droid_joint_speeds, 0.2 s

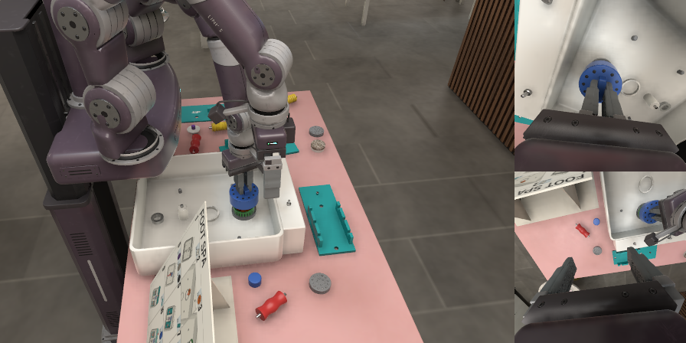R joints 24 -6 30 114 0 41 -24, 324 -306 1113, 1 0 -100, 0 100 0, 94. L joints -51 39 34 90 0 17 161, 295 -100 889, -1 1 -100, -94 -34 0, 13. Torso joints 805. Base. Camera 230 -895 1637, 10 75 -66, 99 -13 0

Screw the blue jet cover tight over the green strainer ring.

[0.00, 0.00, 0.00, 0.00, 0.00, 0.00, 0.00, 0.00, -0.02, 0.21, 0.03, -0.15, -0.02, -0.11, 0.04, 1.00, 0.000, 0.000, 0.000, 0.00]
